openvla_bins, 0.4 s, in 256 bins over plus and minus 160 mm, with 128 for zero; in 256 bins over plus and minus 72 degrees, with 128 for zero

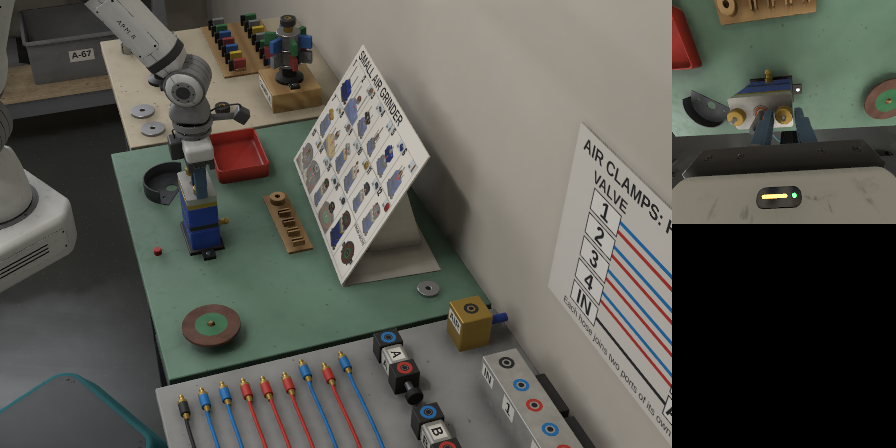R -250 -70 1674, -1 76 65, 31 63 -72, 30. Base. Camera 1128, 1 -79 -62

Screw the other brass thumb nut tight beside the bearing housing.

128 129 128 132 73 80 69 128 128 128
